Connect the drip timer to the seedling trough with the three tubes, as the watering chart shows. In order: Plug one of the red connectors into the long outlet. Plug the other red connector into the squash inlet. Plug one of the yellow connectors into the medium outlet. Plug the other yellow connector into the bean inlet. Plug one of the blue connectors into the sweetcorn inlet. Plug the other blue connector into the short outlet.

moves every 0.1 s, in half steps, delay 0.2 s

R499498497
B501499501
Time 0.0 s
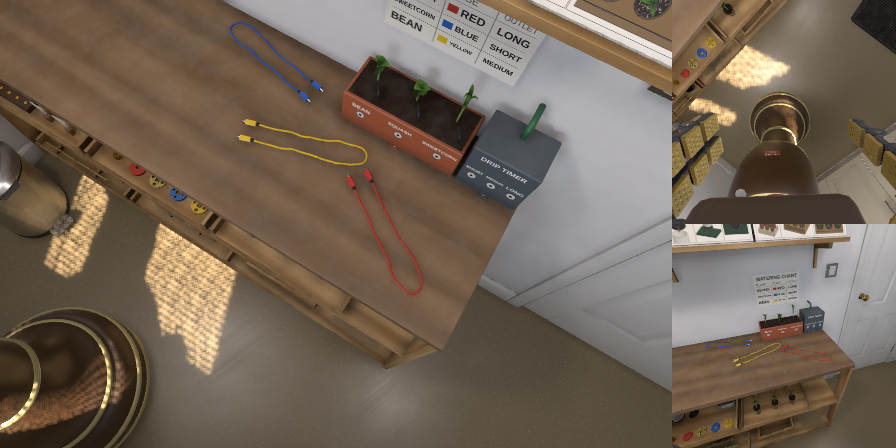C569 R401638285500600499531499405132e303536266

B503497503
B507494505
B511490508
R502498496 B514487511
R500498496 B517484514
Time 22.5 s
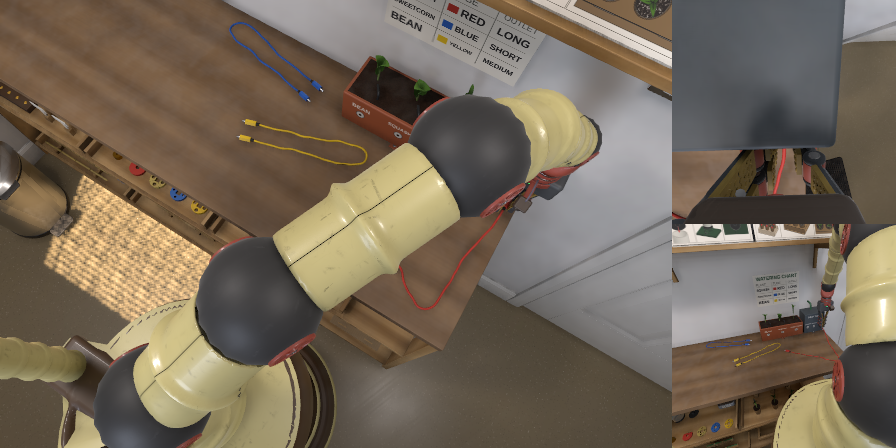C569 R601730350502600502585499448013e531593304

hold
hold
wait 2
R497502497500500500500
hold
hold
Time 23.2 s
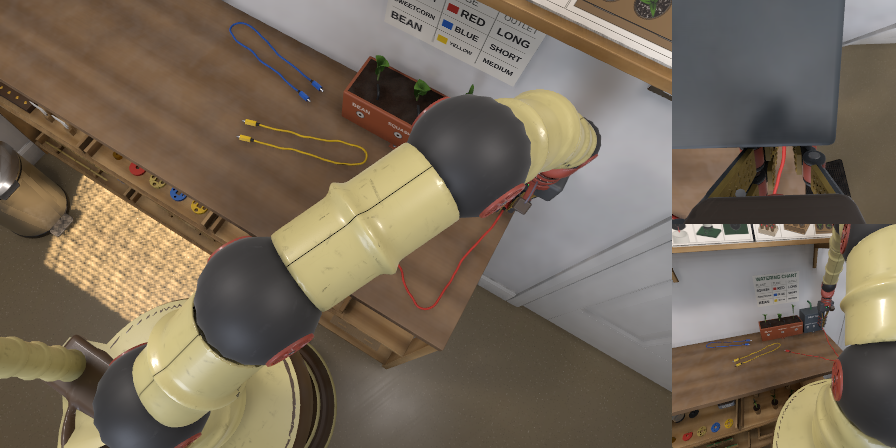C569 R601730350502600503586500449013e531593303

R495500498
R493500497
hold
hold
hold
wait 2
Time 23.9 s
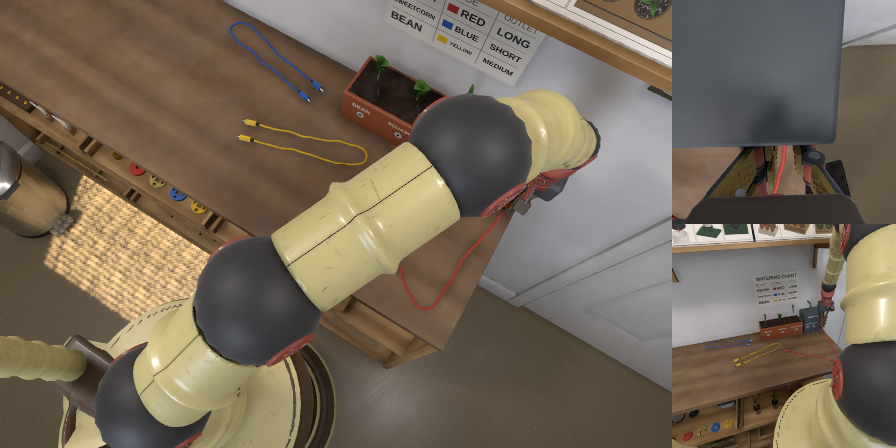C569 R601730350503600503586499448013e531592303

R493500497499500502515
R493500497499500502508
hold
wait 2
R496498498
R497498497
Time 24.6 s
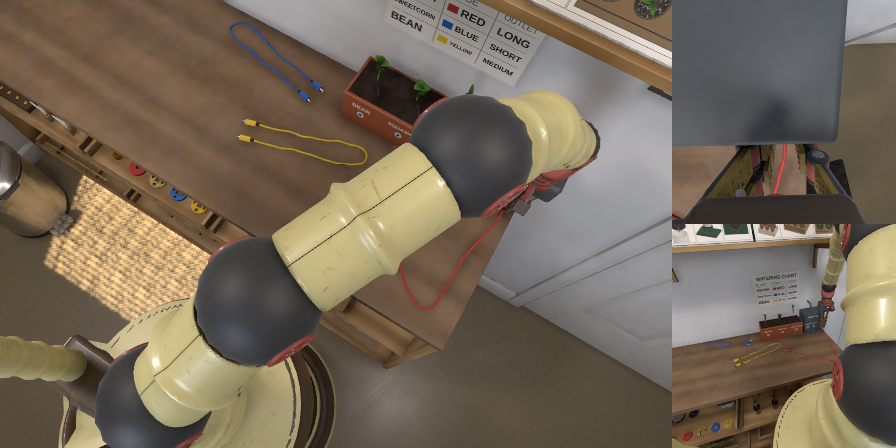C569 R600730350502600503586500448022e531592303

R496500494
R496500494
hold
R496496498
hold
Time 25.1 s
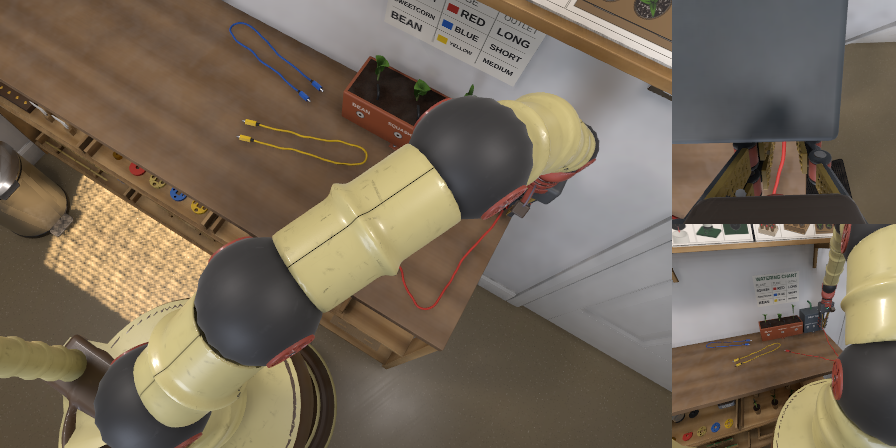C569 R600731349502600503586500448021e531592303

hold
hold
hold
R495496498
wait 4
R499496502500500500479
hold
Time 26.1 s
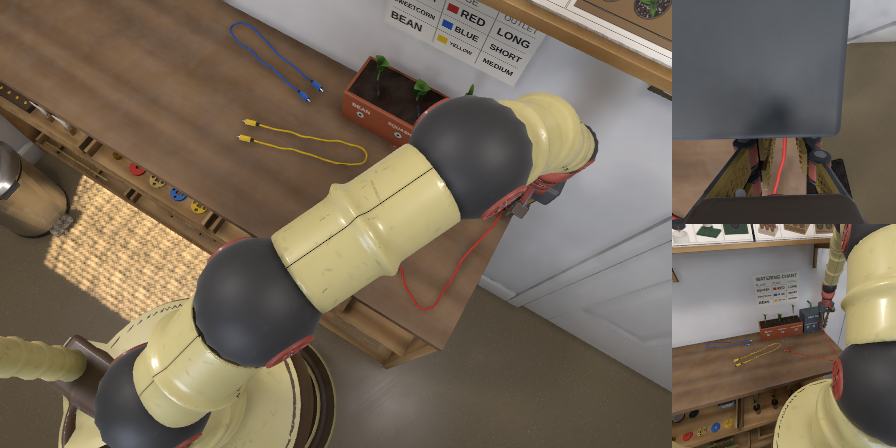C569 R600731349502600503586500448021e531592303

hold
hold
hold
hold
hold
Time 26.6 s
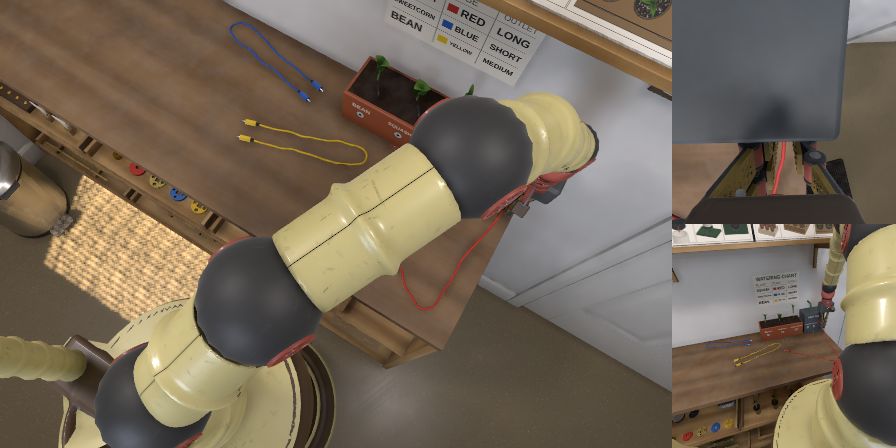C569 R600731349502600503586500448013e531592303

hold
hold
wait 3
R497494501
R499494502
hold
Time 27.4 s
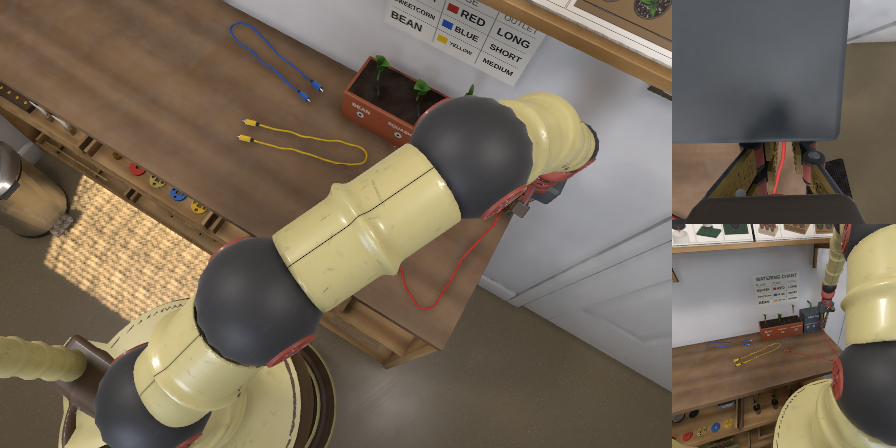C569 R600731349502600503586500448012e531592303

R499494502501500498500
hold
hold
R503492503
R504490506
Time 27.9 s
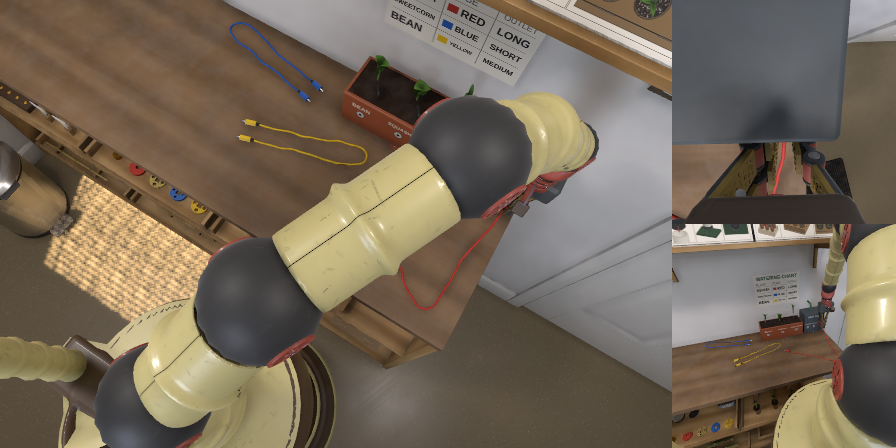C569 R600731349502600503586500448012e531593303

hold
hold
hold
R507490508
R509488510
hold
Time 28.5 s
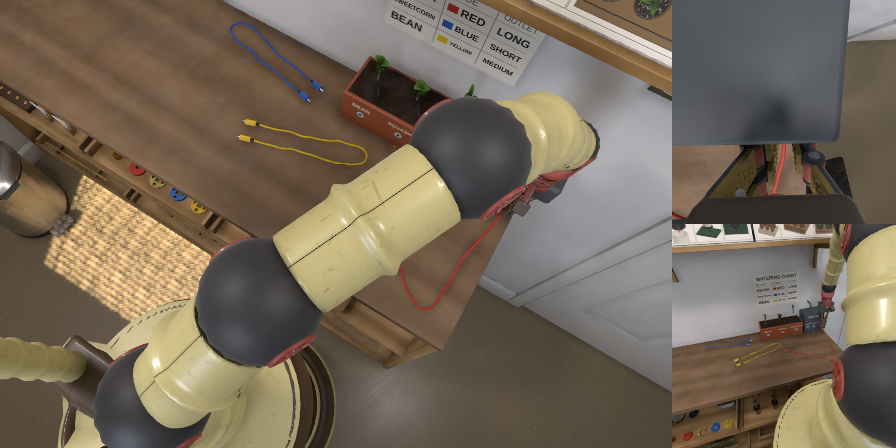C569 R600731349501600502586500448012e531593304

hold
R506490505
hold
hold
R506490507
R505490509
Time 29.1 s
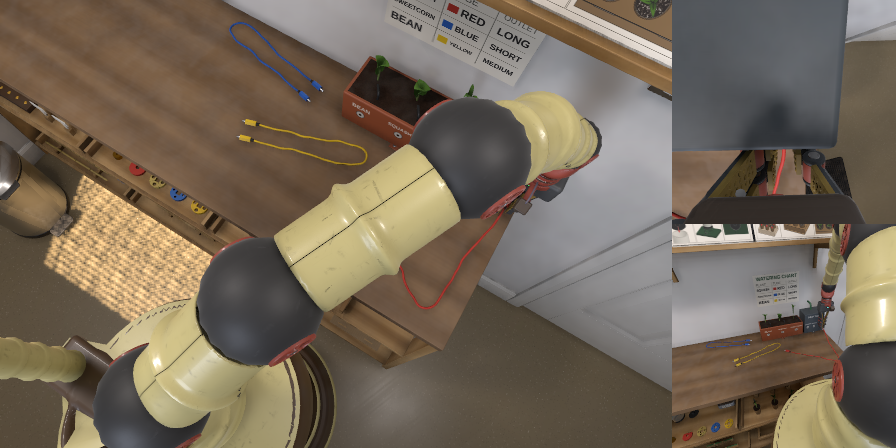C569 R600731350501600502586500448012e532594304

hold
hold
hold
R506490511
R508488512
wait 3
R504492506
R499496502
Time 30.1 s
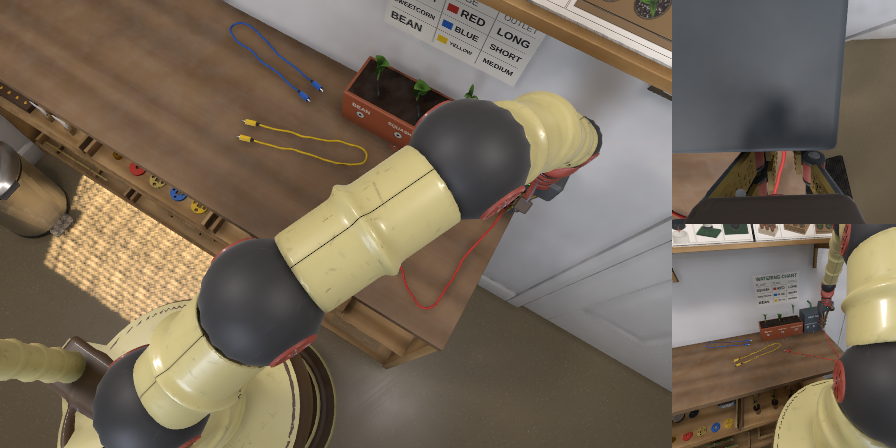C569 R600730350501600501586500448012e532594304

hold
R499496502
hold
hold
R496498498
R494500495
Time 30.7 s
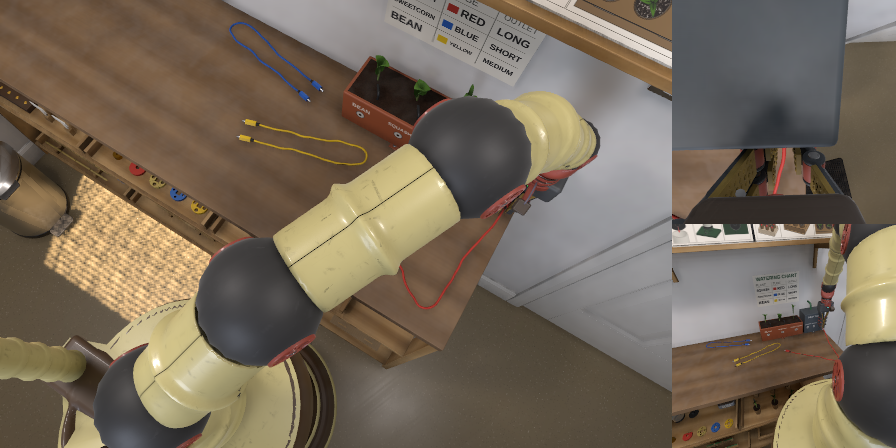C569 R600731350502600502586500448012e531593304

hold
R494500495
hold
hold
hold
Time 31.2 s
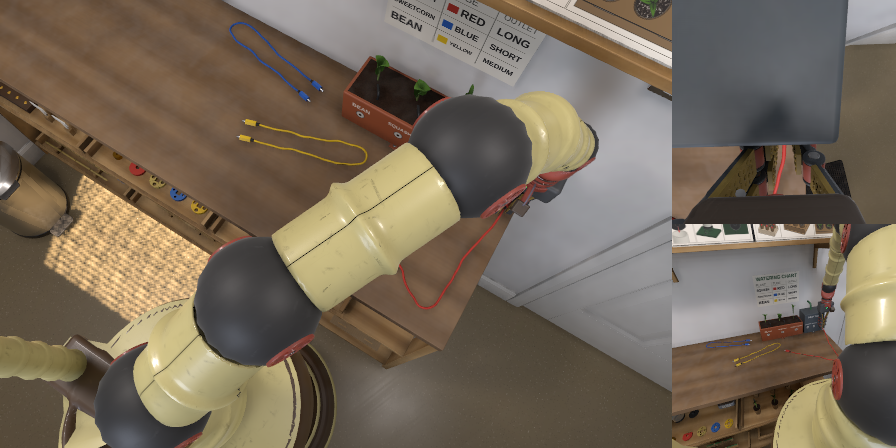C569 R600731350503600504586500448012e531592303

R496496498500500500500
hold
hold
hold
hold
R496496498
hold
hold
R496496498500500500515
R496496498500500500514
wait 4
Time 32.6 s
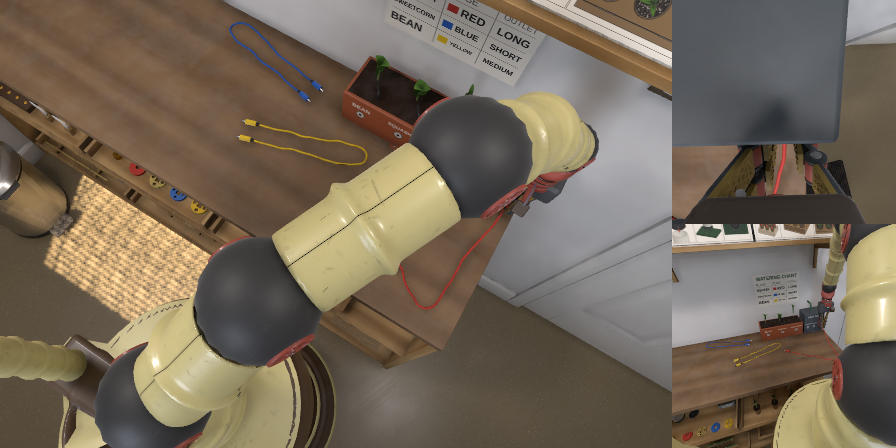C569 R600731350502600504586500448019e531592303

hold
hold
R494482495498500499504
R487468490497500501500
R471454482497496501500
R454452480500492500500
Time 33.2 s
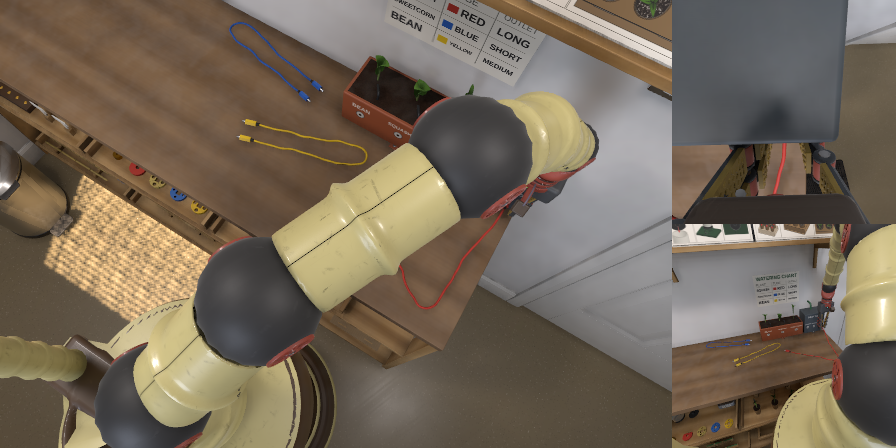C569 R600729349503600503586499448026e530590302

R437462485500484500500
R424478494499476502500
R420490504499472502500
R420494508499472502500
R420496508500470500500
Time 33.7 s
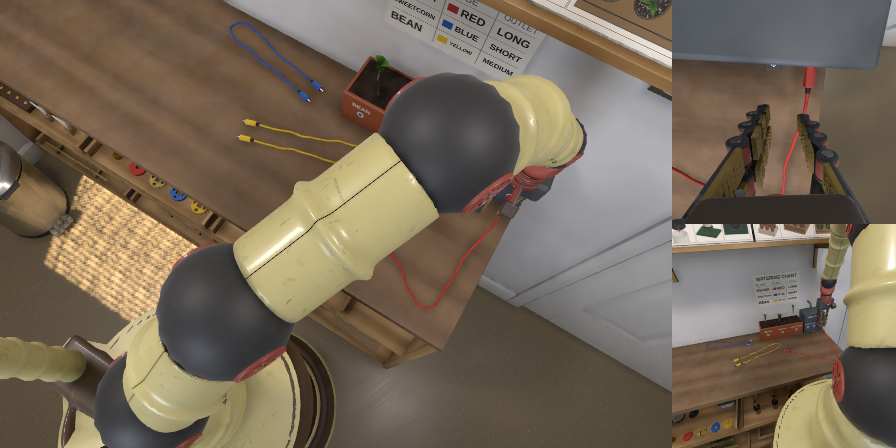C569 R587721346502600503591499458030e522580300

R417496509500470500500
R418498512500470500500
R421498515499468502500
R424500514499468502500
R427500516500468500500
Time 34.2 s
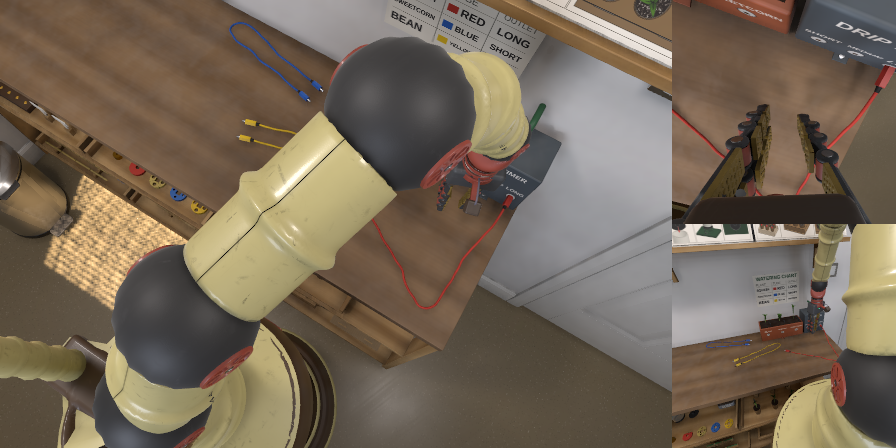C569 R567721349502600503599499484030e511572301

R425506517499468502500
R422508518501468503500
R419512519501470503500
R418512516500472500500
R424520514500476500500
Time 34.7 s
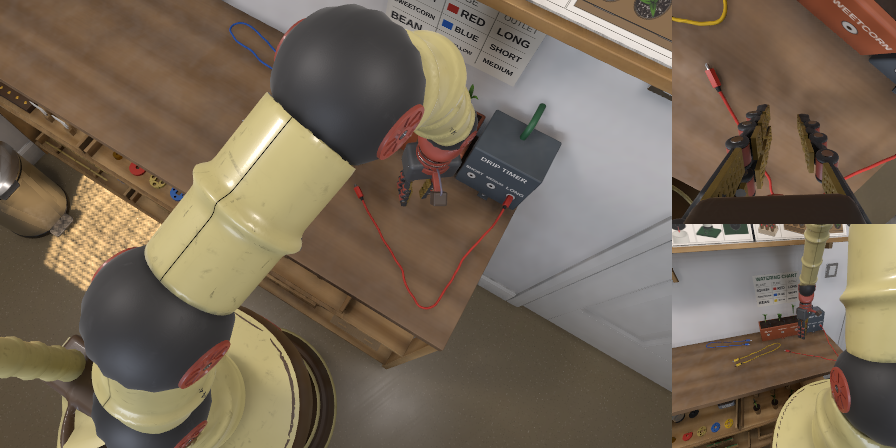C569 R545723354500600503599499517030e500569306

R429528512502478501500
R440536512501482503500
R451536511501486503500
R465528509502490501500
R479518504500494500500
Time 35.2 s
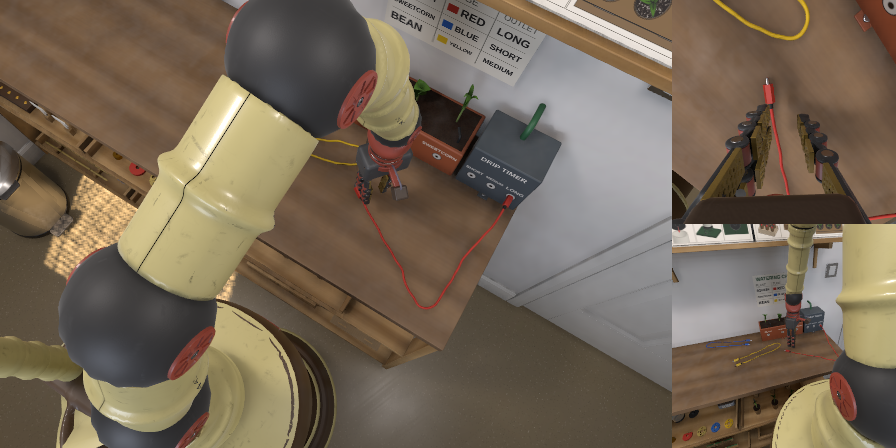C569 R526731359500600502593499536030e494572312

R489506500
hold
R501496498502500501500
hold
hold
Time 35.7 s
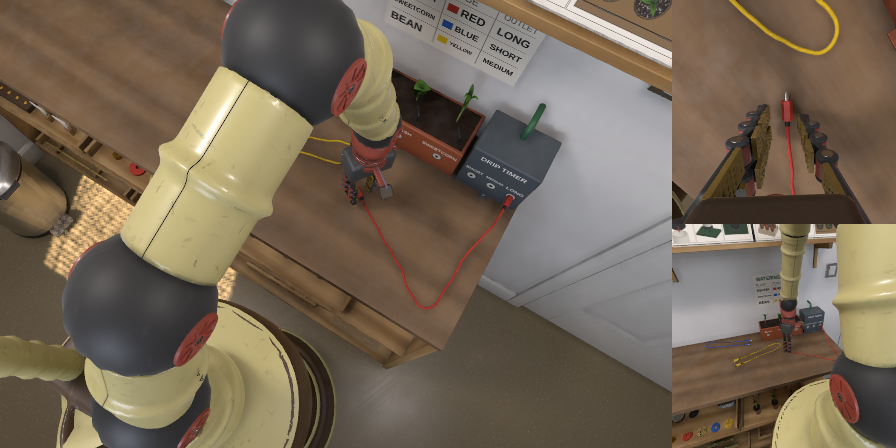C569 R522734360500600502592499540030e493574314

hold
hold
R502498496
R503498497
hold
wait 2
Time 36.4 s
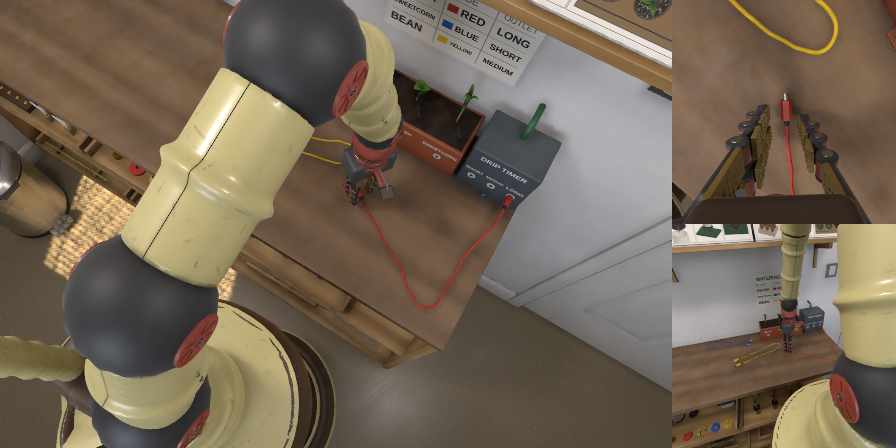C569 R522734360499600503592500540030e494574314

R502508495
R504522495
R505528494
R505522494
R504510495
R502502496
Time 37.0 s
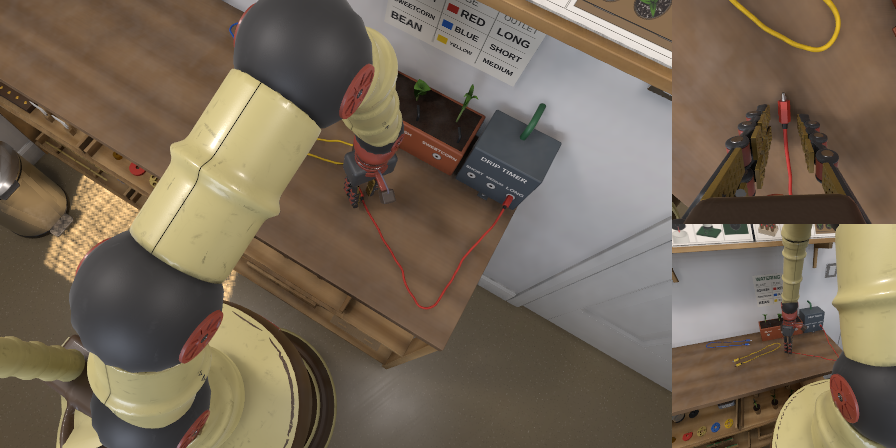C569 R523739359499600503592500540030e495577316

hold
R499498497500500500470
hold
hold
hold
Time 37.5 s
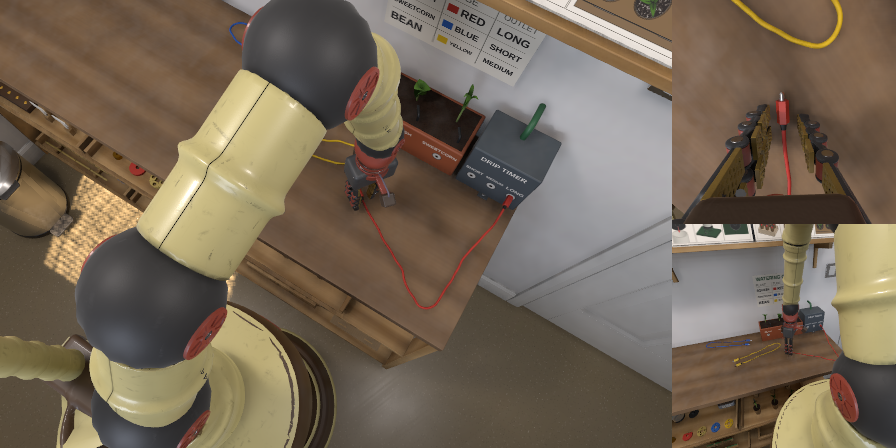C569 R524740359499600503592500540030e496578316

hold
hold
hold
hold
hold
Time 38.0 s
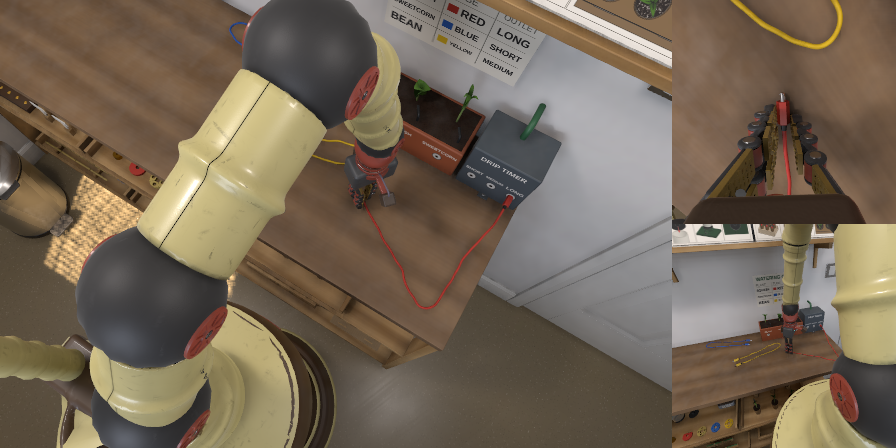C569 R524741359499600503592500540014e496578316

hold
hold
hold
hold
hold
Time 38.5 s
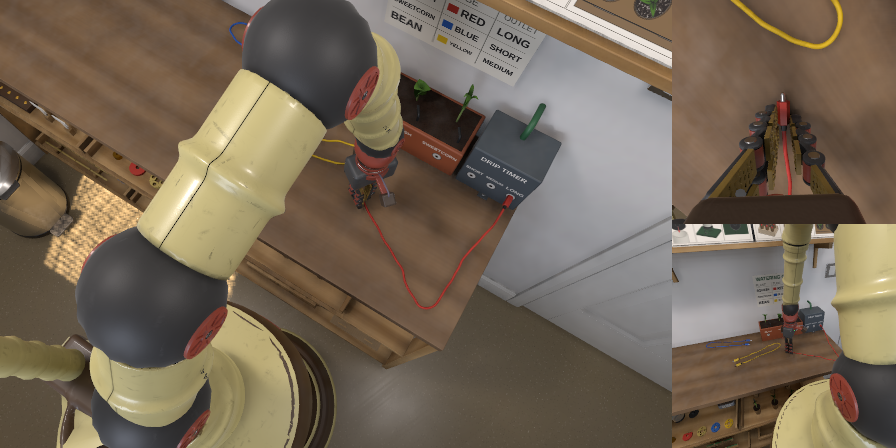C569 R524741359499600503592500540012e496578316

R501482498502504501500
R502468501502510501500
R506458507500520500500
R508458512500528500500
R511466516500532500500
R510476517500534500500
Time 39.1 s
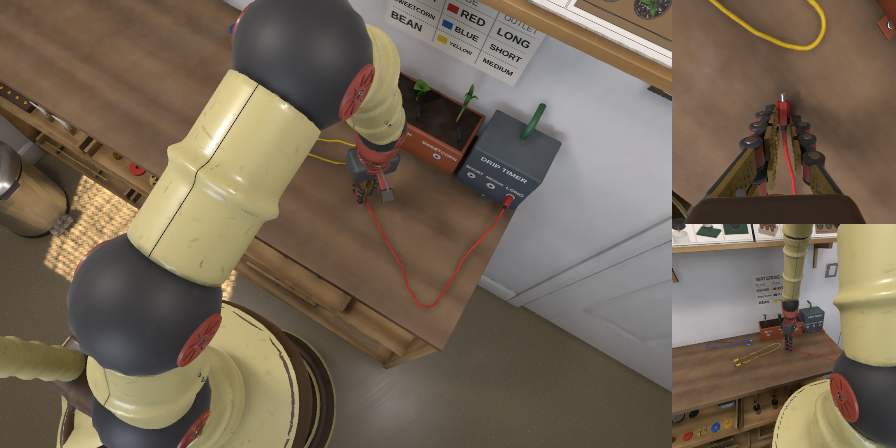C569 R524734360500600503595499530012e495575314

R510484517500536500500
R512486518500536500500
R512486518500536500500
R512488518500536500500
R513490521502534501500
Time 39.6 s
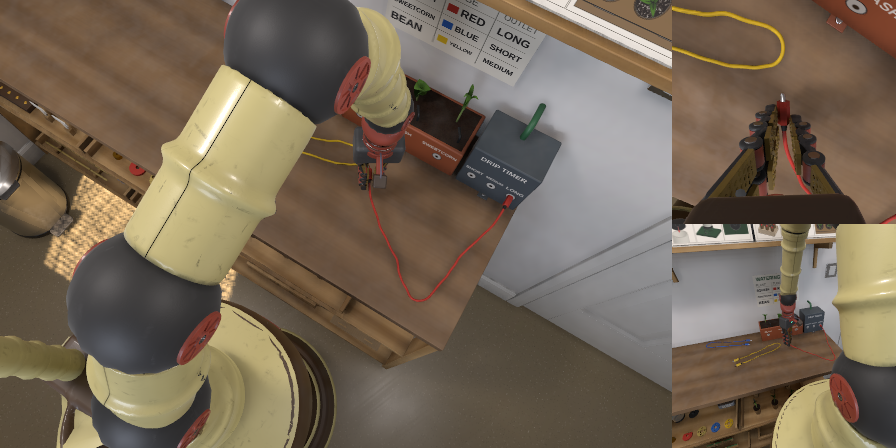C569 R527730365501600503600499498012e494573314

R513494521502534501500
R514496522500536500500
R515500524500536500500
R519502530500534500500
R523500537501532498500
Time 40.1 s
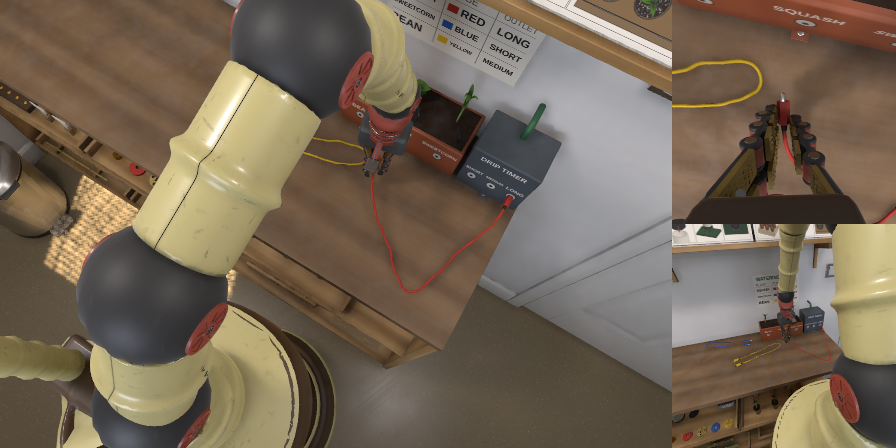C569 R531729372501600503593500463012e495575317

R526498540503522499500
R526498540503510499500
R521498531
R515498520
R507496508
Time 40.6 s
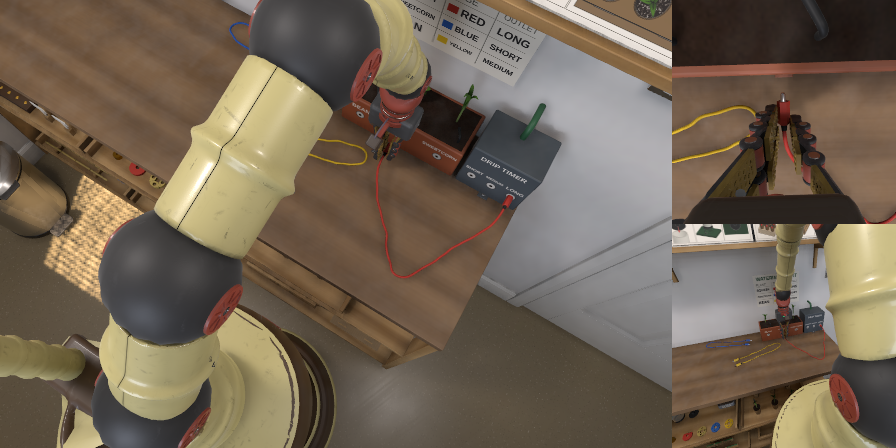C569 R537730382502600503586500448012e497579321

hold
hold
hold
R501498498
R503500499
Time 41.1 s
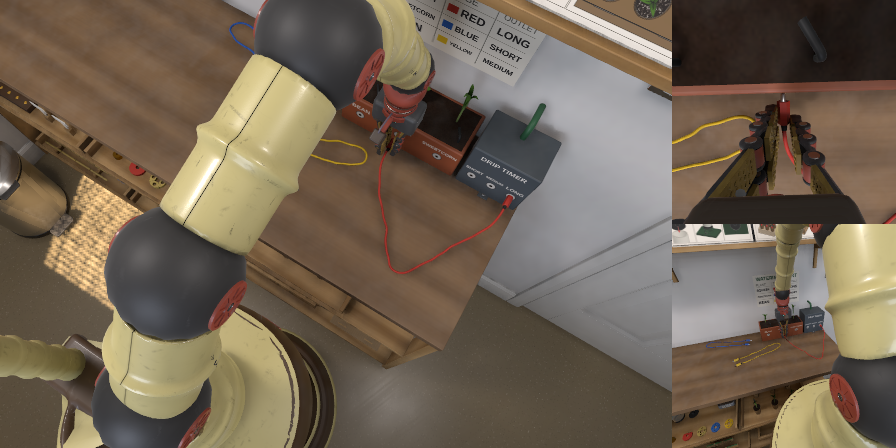C569 R538729384503600503586499448012e498581323

hold
R504498500
R505496502
R505496502
R505496504
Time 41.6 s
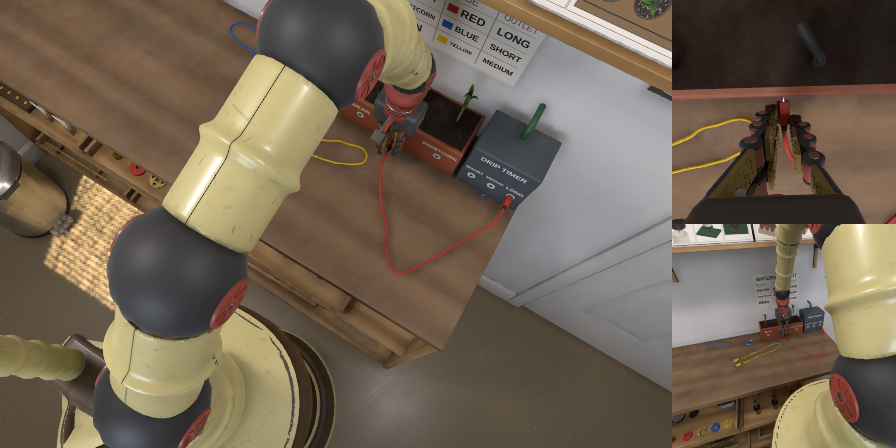C569 R539730384502600503586500448012e498582323

R503496503
R503496503
R505496504500502500500
R505496504
R501498498500500500500
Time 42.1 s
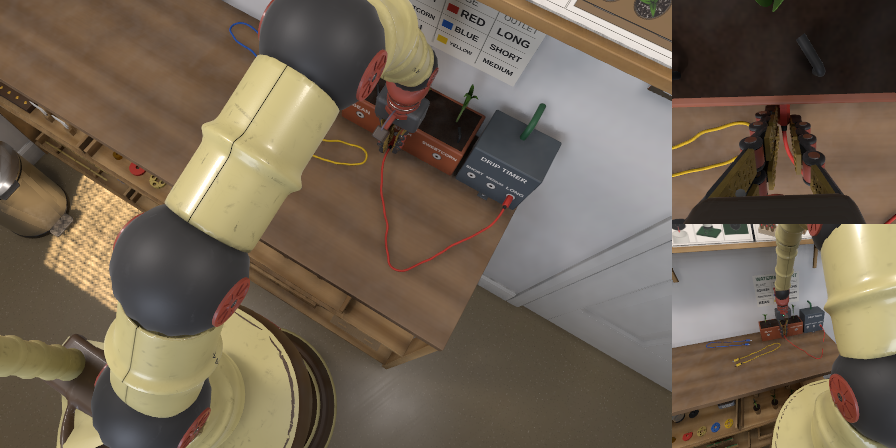C569 R539730386502600503586500448012e499583324

hold
R500498496
hold
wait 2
R504494500
R506490505
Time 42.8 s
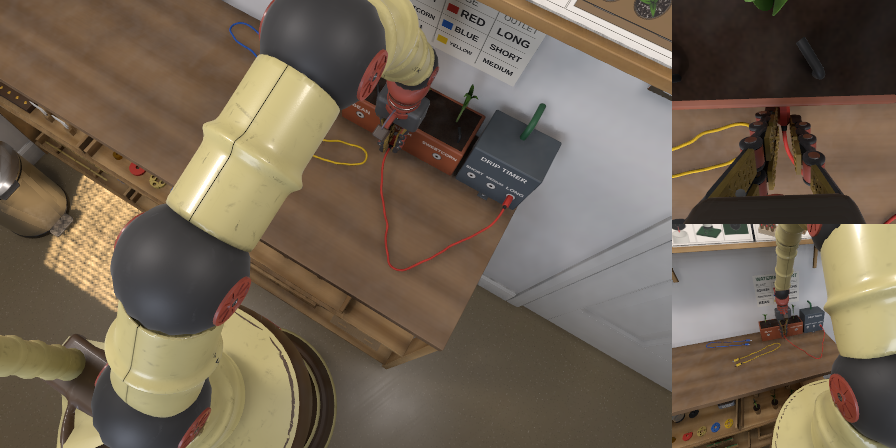C569 R539730386502600503586499448012e499583324

hold
hold
hold
R507488508
R510486511
hold
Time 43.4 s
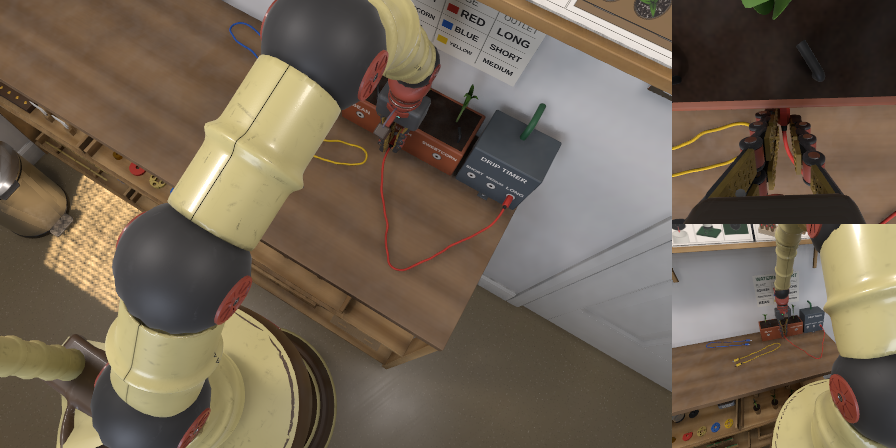C569 R540730386501600501586500448012e499583324

hold
hold
R509488510
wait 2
R510488513
hold
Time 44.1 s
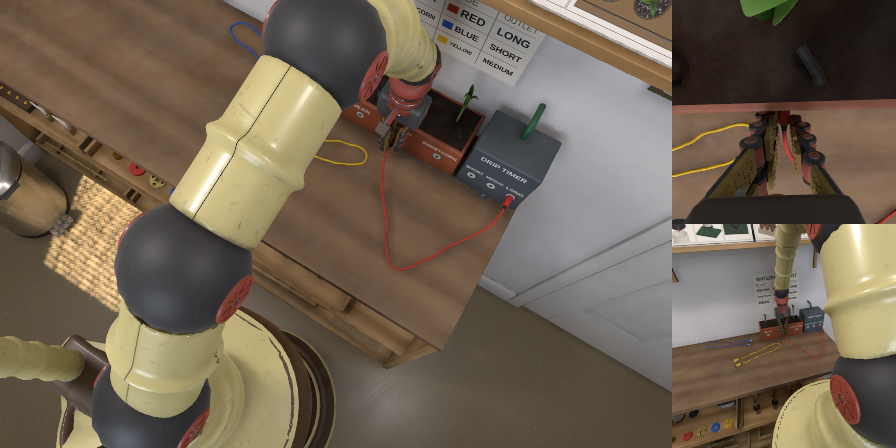C569 R540730386501600501586500448012e499584325

hold
R507486510
hold
hold
hold
